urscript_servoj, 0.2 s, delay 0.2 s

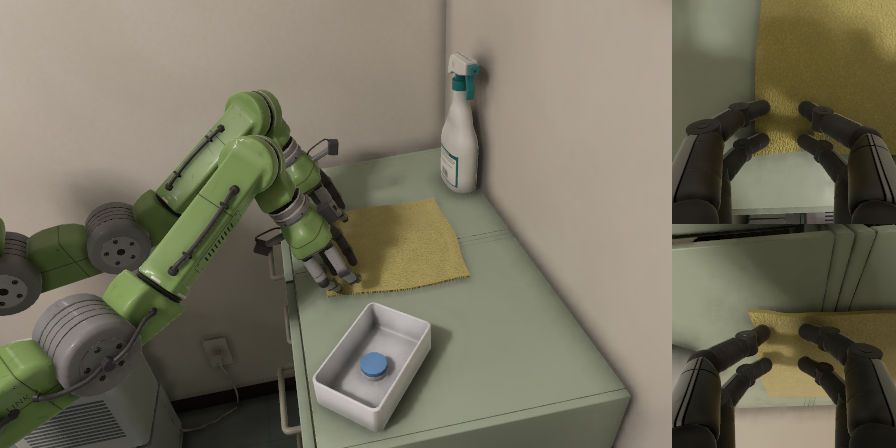R joints -39 41 35 40 124 119 87, 629 162 -12, 42 -1 -91, 5 100 1, 25, tips 18 -19 147, 18 22 147, -18 21 147, -18 -20 147. L joints 17 8 68 48 51 -123 116, 637 333 -12, 43 -2 -90, -5 -100 0, 25, tips 18 20 147, 18 -21 147, -18 -22 147, -18 22 147. Torso joints 532. Camera 583 -473 556, 6 80 -59, 98 -15 -11
servoj([-0.6854, 0.7103, 0.6149, 0.6970, 2.1580, 2.0744, 1.5206]) # right
rq_move(205) # right
set_thumb([0.018, -0.019, 0.147]) # right
set_index([0.018, 0.022, 0.147]) # right
set_middle([-0.018, 0.021, 0.147]) # right
set_ring([-0.018, -0.020, 0.147]) # right
servoj([0.3040, 0.1379, 1.1850, 0.8343, 0.8986, -2.1514, 2.0256]) # left
rq_move(204) # left
set_thumb([0.018, 0.020, 0.147]) # left
set_index([0.018, -0.021, 0.147]) # left
set_middle([-0.018, -0.022, 0.147]) # left
set_ring([-0.018, 0.022, 0.147]) # left
set_torso([0.532])

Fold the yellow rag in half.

servoj([-0.6896, 0.7252, 0.5927, 0.6885, 2.1662, 2.0574, 1.5372]) # right
rq_move(239) # right
set_thumb([0.018, -0.010, 0.147]) # right
set_index([0.018, 0.013, 0.147]) # right
set_middle([-0.018, 0.012, 0.147]) # right
set_ring([-0.018, -0.012, 0.147]) # right
servoj([0.2975, 0.1351, 1.1795, 0.8333, 0.8930, -2.1440, 2.0272]) # left
rq_move(235) # left
set_thumb([0.018, 0.012, 0.147]) # left
set_index([0.018, -0.013, 0.147]) # left
set_middle([-0.018, -0.015, 0.147]) # left
set_ring([-0.018, 0.015, 0.147]) # left
